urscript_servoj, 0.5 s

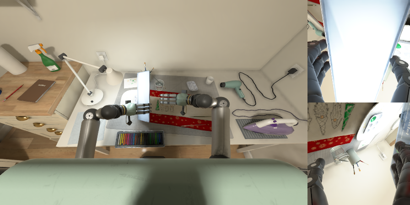R joints 7 9 10 110 -83 -36 -16, 543 -108 911, 50 65 -58, -41 76 50, 126, tips 0 -74 145, 23 72 147, 0 72 147, -23 72 147. L joints -4 11 4 118 -73 -36 -18, 487 76 886, 49 -64 -59, 40 77 -50, 112, tips 0 69 145, 23 -61 146, 0 -61 147, -23 -61 146. Torso joints 767. Base. Head 0 56. Camera 125 0 1482, 56 0 -83, 0 -100 0
servoj([0.1228, 0.1628, 0.1730, 1.9204, -1.4525, -0.6315, -0.2779]) # right
rq_move(0) # right
set_thumb([0.000, -0.074, 0.145]) # right
set_index([0.023, 0.072, 0.147]) # right
set_middle([0.000, 0.072, 0.147]) # right
set_ring([-0.023, 0.072, 0.147]) # right
servoj([-0.0660, 0.1990, 0.0611, 2.0612, -1.2795, -0.6346, -0.3118]) # left
rq_move(28) # left
set_thumb([0.000, 0.069, 0.145]) # left
set_index([0.023, -0.061, 0.146]) # left
set_middle([0.000, -0.061, 0.147]) # left
set_ring([-0.023, -0.061, 0.146]) # left
set_torso([0.767])
set_base([0.000, 0.000, 0.0000])
set_head([0.0015, 0.9764])

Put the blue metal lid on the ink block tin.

servoj([0.2339, 0.3134, 0.0639, 1.6622, -1.4340, -0.1597, -0.3241]) # right
servoj([0.0334, 0.3463, -0.0460, 1.8319, -1.2546, -0.1509, -0.3345]) # left
rq_move(58) # left
set_thumb([0.000, 0.052, 0.148]) # left
set_index([0.023, -0.053, 0.148]) # left
set_middle([0.000, -0.054, 0.148]) # left
set_ring([-0.023, -0.054, 0.147]) # left
set_base([0.000, 0.000, -0.0001])
set_head([0.0025, 0.9765])
